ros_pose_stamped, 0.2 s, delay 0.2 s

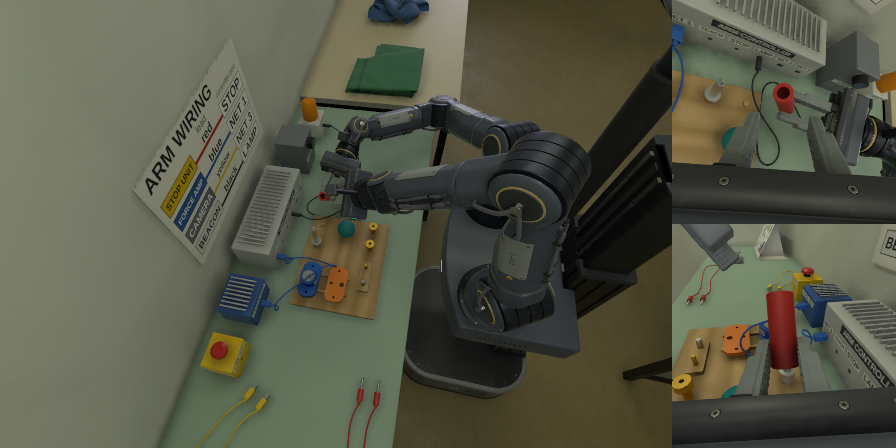R 515 -64 152, 19 96 -20, 98 -17 11, 24. L 468 -11 231, 61 -38 -70, 1 -88 48, 44. Base. Camera 288 509 982, 19 -49 -85, -97 -22 -8
right_pose: {position: {x: 0.5148, y: -0.0642, z: 0.1519}, orientation: {x: -0.569, y: -0.525, z: -0.511, w: 0.373}}
right_gripper: {position: 0.0237}
left_pose: {position: {x: 0.4679, y: -0.0109, z: 0.2307}, orientation: {x: 0.918, y: 0.085, z: 0.308, w: 0.233}}
left_gripper: {position: 0.0440}
base: {forward: 0.0000, left: 0.0000, turn_left: 0.000}

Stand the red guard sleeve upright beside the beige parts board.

right_pose: {position: {x: 0.5121, y: -0.0651, z: 0.1568}, orientation: {x: -0.530, y: -0.514, z: -0.541, w: 0.403}}
right_gripper: {position: 0.0000}
left_pose: {position: {x: 0.4803, y: -0.0194, z: 0.2212}, orientation: {x: 0.916, y: 0.093, z: 0.308, w: 0.241}}
left_gripper: {position: 0.0480}
